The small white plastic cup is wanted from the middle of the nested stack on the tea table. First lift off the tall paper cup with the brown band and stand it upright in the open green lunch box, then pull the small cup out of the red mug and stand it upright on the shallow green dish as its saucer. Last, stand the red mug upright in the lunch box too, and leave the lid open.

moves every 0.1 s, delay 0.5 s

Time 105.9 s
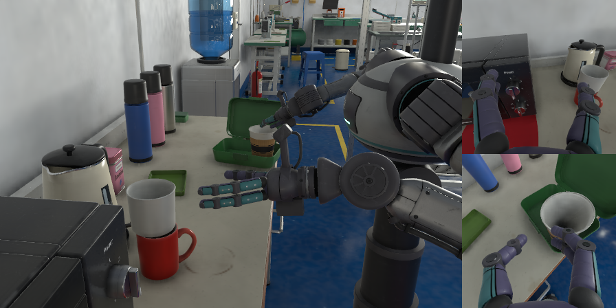C520 R526586542441558557574510567026t500481596i508518597m492518597e602549539 L497551365404515525527515595083t500550596i508451597m492451597e588559337

R475494454500484499500
R475493455501484500500
R475493455501485500500
R475494455500485500500
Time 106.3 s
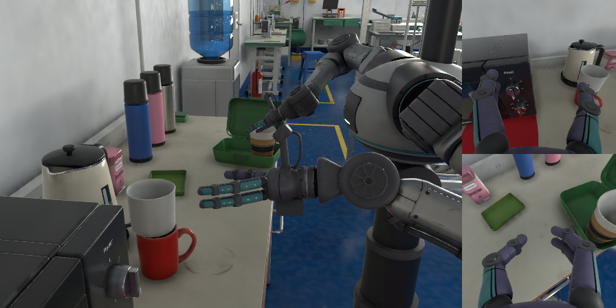C520 R515584523430557543557508582026t500481596i508518597m492518597e580534542 L496551365404515525527515595083t500550596i508451597m492451597e588559337

R475494455500485500500
R475493456501485500500
R475493456501484499500
R475493456501484499500
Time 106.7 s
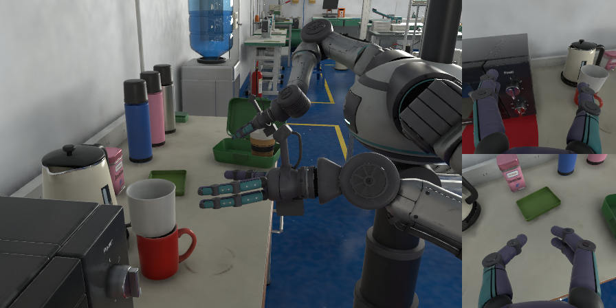C520 R503581503423558526536507593026t500481596i508518597m492518597e559525534 L496551365404515525527515595083t500550596i508451597m492451597e588559337

R475493456500485500500
R475493456500485500500
R475494456501484500500
R475494456501484500500
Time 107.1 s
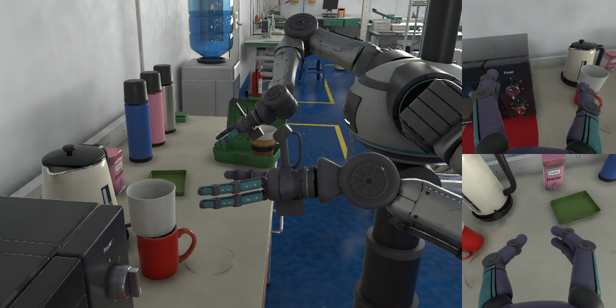C520 R492578483419558508514506599026t500481596i508518597m492518597e545521522 L496551365404515525527515595083t500550596i508451597m492451597e588559337

R476494457500485500500
R477494459500486500500e490503470
R481494467500489500500e493503474
R487496477500492500500
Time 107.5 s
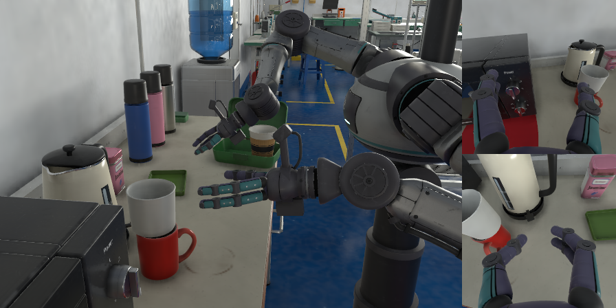C520 R481576463420559490491505599026t500481596i508518597m492518597e537519510 L496551365404515525527515595083t500550596i508451597m492451597e588559337

R493498487500495500500
hold
R500499500
hold
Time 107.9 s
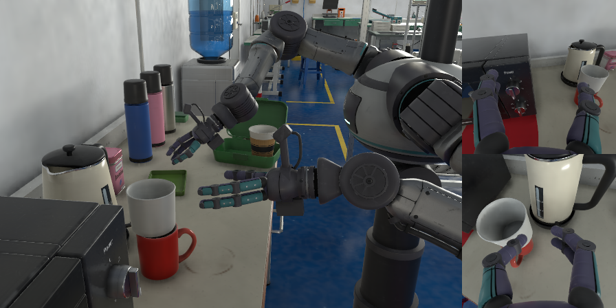C520 R470573444424559473469504595026t500481596i508518597m492518597e531519496 L496551365404515525527515595083t500550596i508451597m492451597e588559337

R500500500
R498503500
R496507499
R492512497
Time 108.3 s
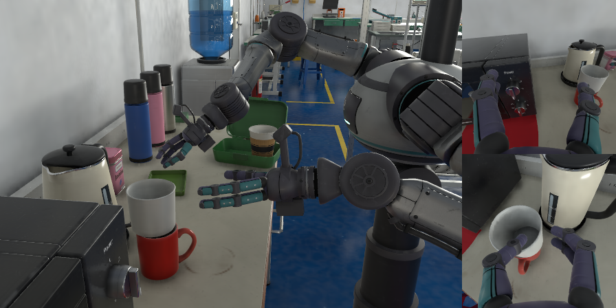C520 R468572439426559469464504593026t500481596i508518597m492518597e530519490 L496551365404515525527515595083t500550596i508451597m492451597e588559337

R489516495
R488518495
R487519495
R489516496
R492511497
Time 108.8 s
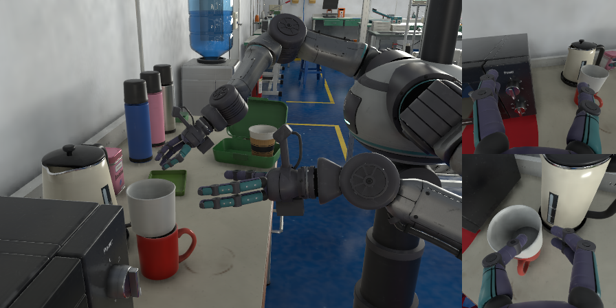C520 R466575439426559469464504593026t500481596i508518597m492518597e529522488 L496551365404515525527515595083t500550596i508451597m492451597e588559337

R495506498
hold
R500500500
hold
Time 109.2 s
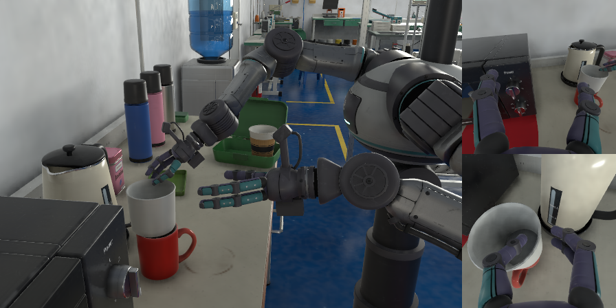C520 R461583437426559469464504593026t500481596i508518597m492518597e527530483 L496551365404515525527515595083t500550596i508451597m492451597e588559337

hold
R500500500t500504500i500496500m500496500
R500501500t500505500i500495500m500495500
Ri500495500m500495500
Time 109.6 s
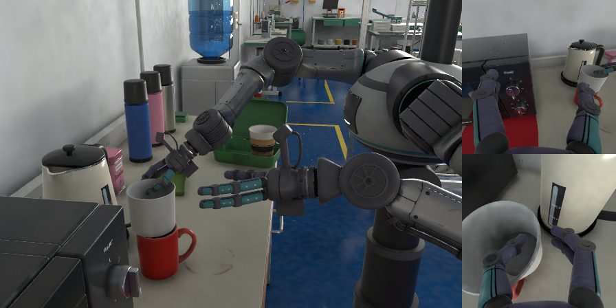C520 R459585436426559469464504593026t500481596i508518597m492518597e527532481 L496551365404515525527515595083t500550596i508451597m492451597e588559337

Rt500505500i500495500m500495500
Rt500505500i500495500m500495500
Rt500505500i500495500m500495500
Rt500505500i500495500m500495500
Rt500505500i500495500m500495500
Rt500505500i500495500m500495500
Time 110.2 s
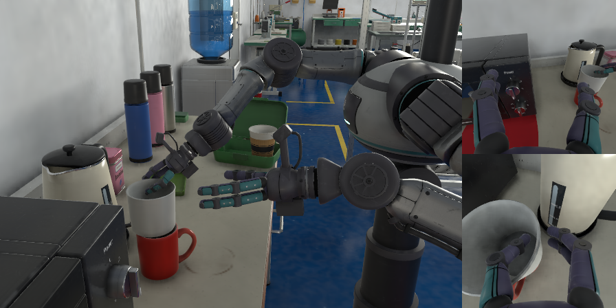C520 R459585436426559469464504593016t500486596i508513597m492513597e527532481 L496551365404515525527515595083t500550596i508451597m492451597e588559337

Rt500505500i500495500m500495500
hold
Rt500505497i500496498m500496498
Rt500509495i500493496m500492496
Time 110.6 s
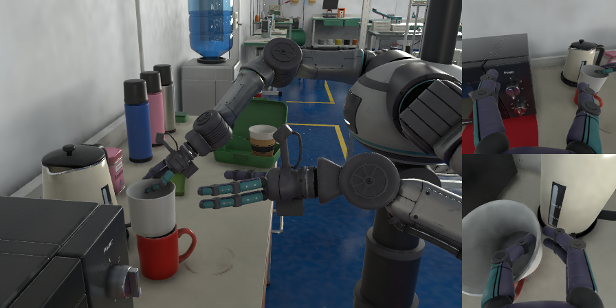C520 R459585436426559469464504593006t500491596i508509597m492509597e527532481 L496551365404515525527515595083t500550596i508451597m492451597e588559337

Rt500512493i500491495m500490495
Rm500491495
R501497500499501500500t500512493m500490495
R501494500497504499500i500491496
R500490500494506498500t500512494
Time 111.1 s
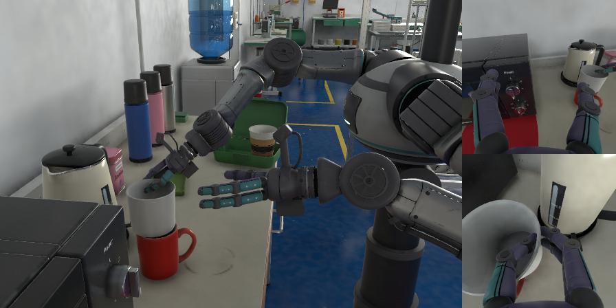C520 R459585436426559469464504593000t500494597i508505597m492506598e527532481 L496551365404515525527515595083t500550596i508451597m492451597e588559337

R500485500492508497500
R500473500493507497500
R500457501
R501448500499501500500
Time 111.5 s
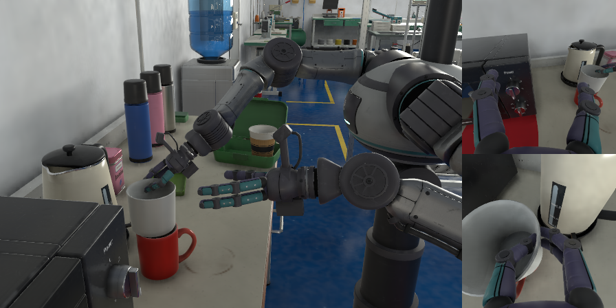C520 R459585436426559469464504593000t500495596i508504596m492505597e527532481 L496551365404515525527515595083t500550596i508451597m492451597e588559337

R501446500e511467502
R500448506500501500500
R500452517500503500500
R501464530500507500500
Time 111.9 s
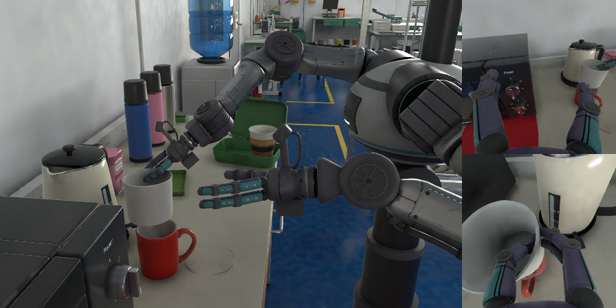C520 R459578436425559471474515595000t500495596i508504596m492505597e528527482 L496551365404515525527515595083t500550596i508451597m492451597e588559337

R501481543500512500500
R501492550500515500500
R501498553500516500500
R501500554500515500500
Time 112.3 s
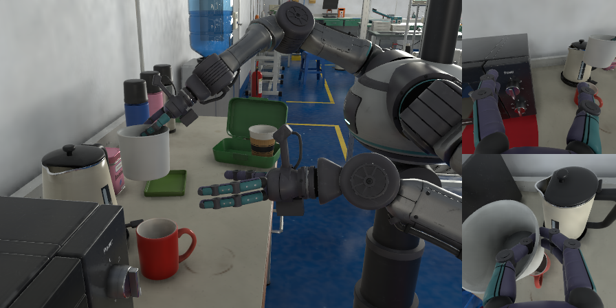C520 R459555437424559471476515596000t500495596i508504596m492505597e532512483 L496551365404515525527515595083t500550596i508451597m492451597e588559337

R501500554500515500500
R501500554500515500500
R501500553500515500500
R501502552500515500500
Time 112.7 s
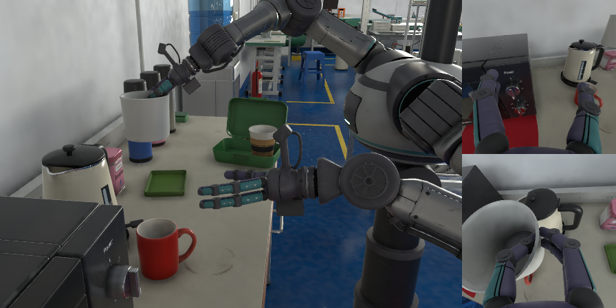C520 R460545457420559486494515599000t500495596i508504596m492505597e539504495 L496551365404515525527515595083t500550596i508451597m492451597e588559337

R501506552500515500500
R500515549500515500500
R500525545500513500500
R501535538500510500500
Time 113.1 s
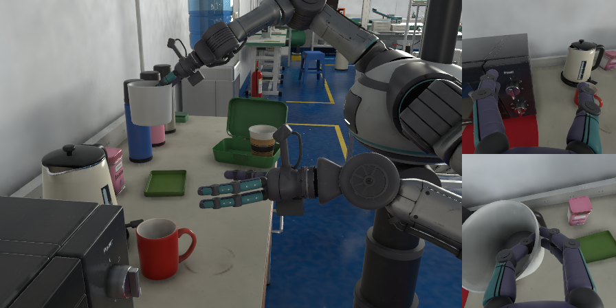C520 R460545478419559502514516598000t500495596i508504596m492505597e542503502 L496551365404515525527515595083t500550596i508451597m492451597e588559337

R501543530500507500500
R500547524500506500500
R500549521500506500500
R501550520500506500500
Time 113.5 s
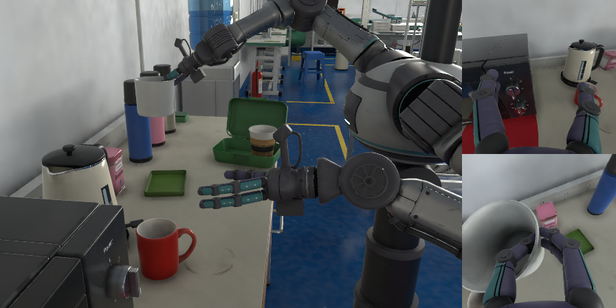C520 R460548501422559520536516592000t500495596i508504596m492505597e544505509 L497551365404515525527515595083t500550596i508451597m492451597e588559337

R501550520500506500500
R500548520500505500500
R500546519500505500500
R501537516500505500500
